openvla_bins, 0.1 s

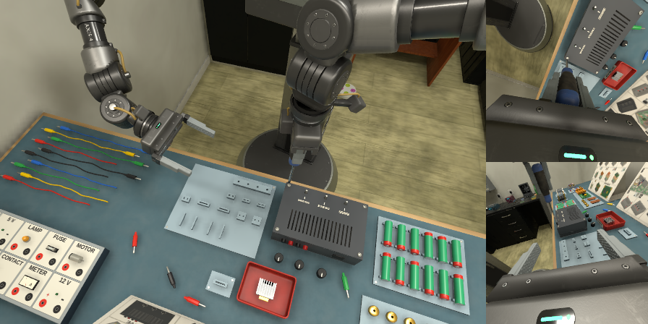R -106 -25 666, 89 45 0, -40 79 -47, 110. L 116 -22 594, 2 53 85, -10 85 -52, 29. Base. Camera 719, -2 -53 -85

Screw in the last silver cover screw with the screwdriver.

128 128 128 128 128 128 254 128 128 128 128 128 128 0 128 128 128
